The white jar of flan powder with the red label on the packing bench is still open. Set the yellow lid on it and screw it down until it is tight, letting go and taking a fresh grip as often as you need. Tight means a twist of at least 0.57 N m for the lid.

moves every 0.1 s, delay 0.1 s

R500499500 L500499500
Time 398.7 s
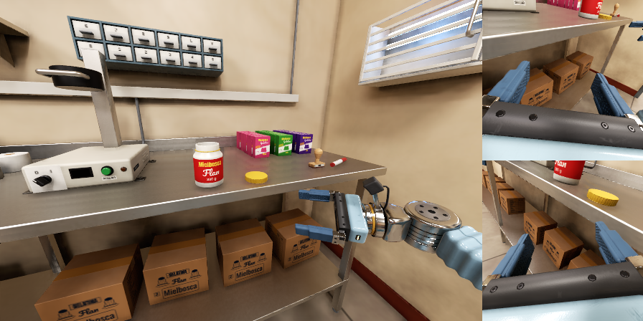C516 R535558338409511541534461586094e596568237 L400561294554509584584505445094e433548200

R500497500 L500497500
R500491500e500492500 L500491500e500492500
R500483499e500484500 L500483499e500484500
R500476499e500478500 L500476499e500478500
R500472499e499476500 L500472499e500478500
R500471500e499476501 L500472500e500477500
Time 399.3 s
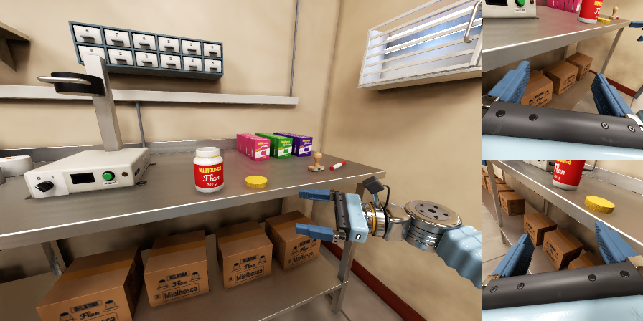C516 R535558338409511541534461586094e595567237 L400560294554509584584505445094e433547199

R500474500e500477501 L500475500e500477500
R500476500e500477500 L500476500e500477500
R500477500e500477500 L500477500e500477500
R500477500e500477500 L500476500e500477500
R500476500e500477500 L500476500e500477500
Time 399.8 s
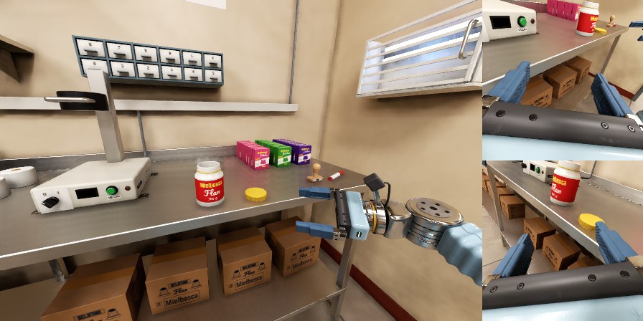C516 R535557338409511541534461586094e595567237 L400559294554509584584505445094e433547200

R500476499e500478500 L500476499e500477500
R500478499e500478500 L500478499e500478500
R499482499e501480499 L500482499e500478500
R500489500e501485499 L500489500e499483500
Re501493500
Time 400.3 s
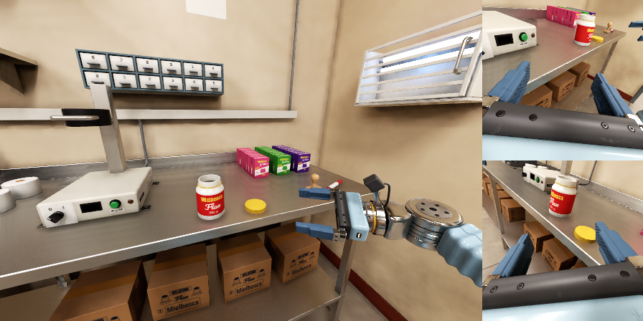C516 R535558338409511541534462586094e596567237 L400560294554509584584505445094e433548199

R500498500
hold
hold
hold
R496499506496503498500 L510499506500498500500
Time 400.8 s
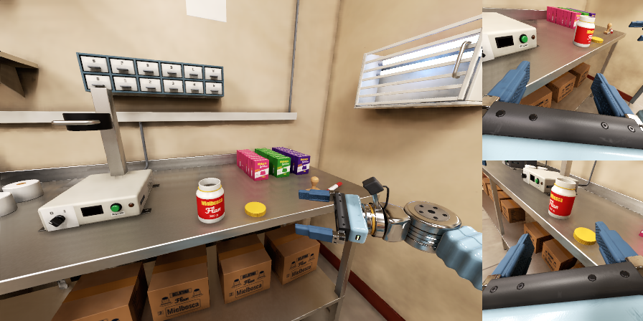C516 R535558338409511541534462586094e596568237 L400561294554509584584505445094e433548199

R492500513491507495500 L521499514499497500500
R489501517488509493500 L533500522499495500500
R489501517488509493500 L540501527498494500500
R490500517489509494500 L545501530498493500500
R490500516489509494500 L547501531498493500500
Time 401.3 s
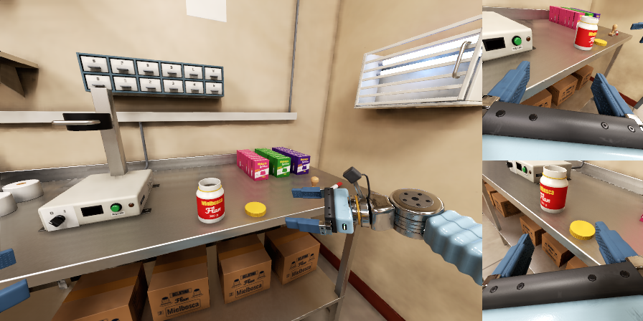C516 R531559345417526548542472587094e586559240 L414562304548511587587504451094e441550194

R490500516489509494500 L548502531498492500500
R489501516488509493500 L547502531498492499500e517502496
R490501516488509493500 L547501531499492499500e514501500
R490500516489509494500 L546501531499493500500
R490500515489509494500 L547501530498493500500
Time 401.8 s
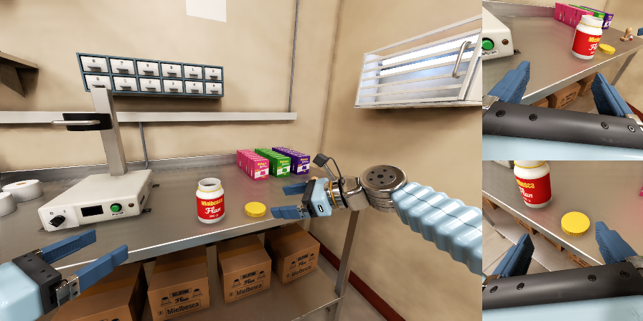C516 R526560354429546553553485584094e576552246 L438563320537513592593502463094e448551193

R490500515489509494500 L547501531498493500500
R490500515489509493500 L547501530499493500500e501493515
R490500515488509493500 L545501529499493500500e501492520
R490500515488509493500 L541501526499493499500e506492521
R490500514489509494500 L535500522499494499500e514494521
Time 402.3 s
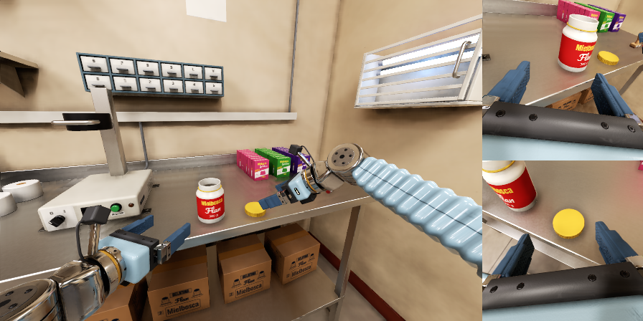C516 R521561362443564552564495577094e568547258 L461564335525516595597501474094e449547201

R491499512490508494500 L527500517499496500500e519496517
R492499510491507495500 L520499512499497500500
R495499506 L511498507
R498499502498502499500 L504498502
R499498499
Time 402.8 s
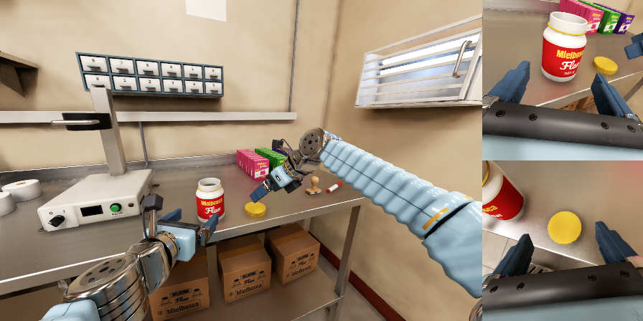C516 R518562367454575547572500569094e566546268 L472565342519518596598500480094e455546206

hold
hold
hold
R500498498
R499497497 L499497498
R499496497
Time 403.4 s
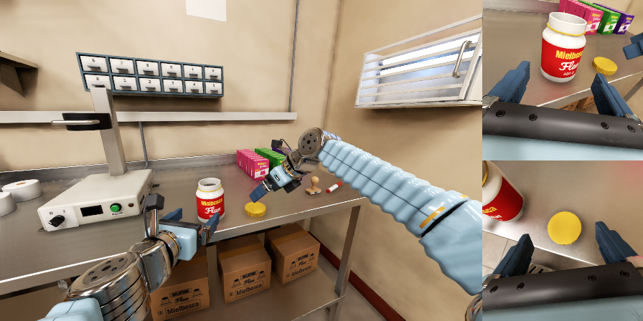C516 R518561367454575547572500569094e566546268 L471564342520518596598500480094e454546206

hold
hold
hold
R496507503 L501504509
R492515507 L503509520
R490521511 L504512530
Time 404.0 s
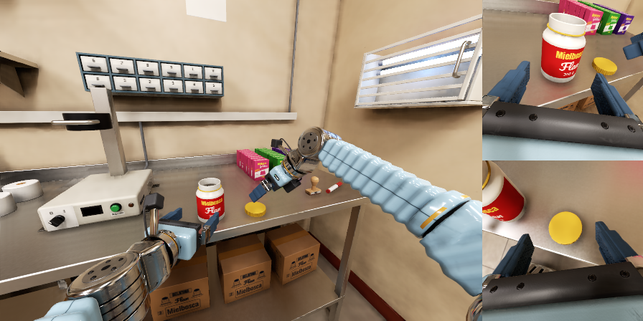C516 R517563368455575547572500569094e566546269 L472565345520518596598500480094e460546210

R490522511 L505510533
R490521509 L505507532501501500500
R492518507501500500500 L505503528
R493515505 L504501523
R494513504 L504500519
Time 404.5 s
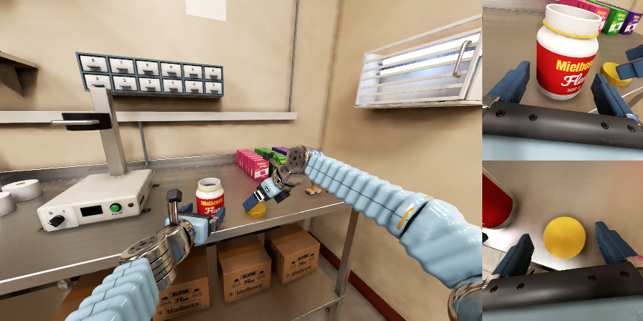C516 R512574373455575548572500569094e565546271 L474570360520517596598500479094e471546226

R495510503 L503499515500500500500
R497507502 L502499511
R498503500 L501499506
hold
R499498499
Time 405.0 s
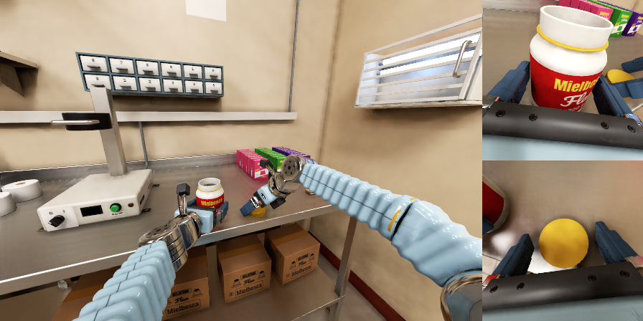C516 R511579374455575548572500569094e565546272 L476570367520517596598500479094e473547232

hold
L499498499
R500498499500500500460 L499498499500500500460
R500498499500500500460 L499498499500500500460
R499498499500500500460 L500498499500500500460
R499498499500500500460 L500498499500500500490
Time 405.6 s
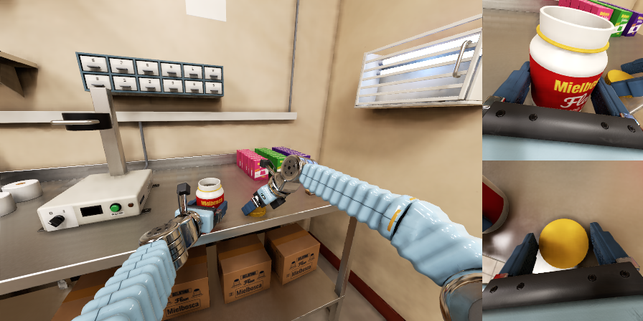C516 R511579374454575548572500569071e565546272 L476570367520517596598500479085e472547232

R499499499500500500490 L500498499500500500490
R500499498500500500490 L499498498500500500490
R500499498500500500490
hold
hold
hold
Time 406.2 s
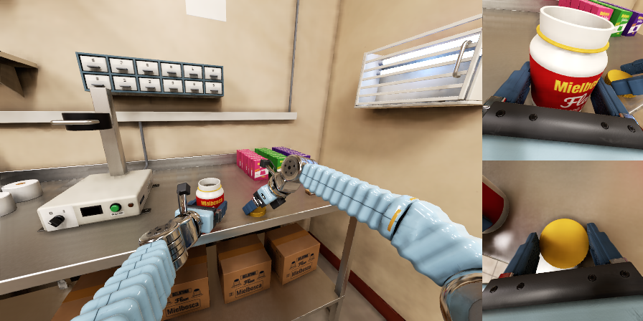C516 R511579374454575548572500569071e565546272 L476570367520518596598500480085e472547231

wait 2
R500490498 L499490497
R501480497501499500500 L500481495
R501468495501495500500 L503472488501502499500
R503461493500492500500 L508470481501504499500
R506454489500489499500 L517477470501506500500
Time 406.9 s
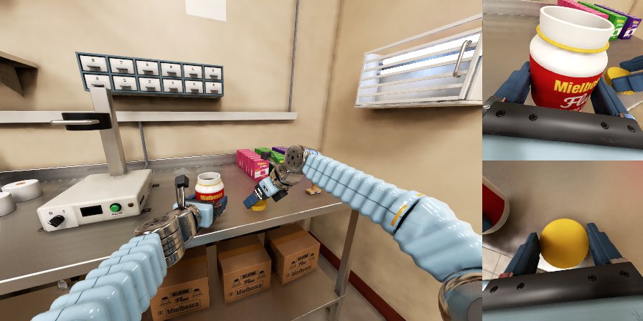C516 R511568373452575545568500573071e565546274 L477562363522517596597500477085e458543227

R510452482500488500500 L526486461501506500500
R518463470500487500500 L533495455500507500500
R525478457500486500500 L535502453500507500500
R524493448500486500500 L532512455500507500500
R521503444500486500500 L530521457500507500500
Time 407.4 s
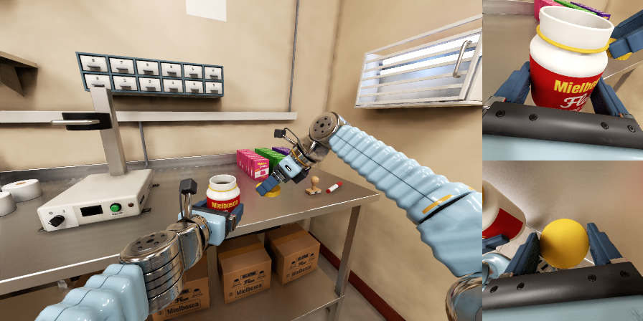C516 R521554357443575534550499586071e566546267 L492561342533517593594500466085e451545210

R511511443499486500500 L524533464500507500500
R501516444499486499500 L518541471500506500500
R490519449499487499500 L511546480501506500500
R483519457499488500500 L506545487501505500500
R480518467499490500500 L502541493500505500500e529510505
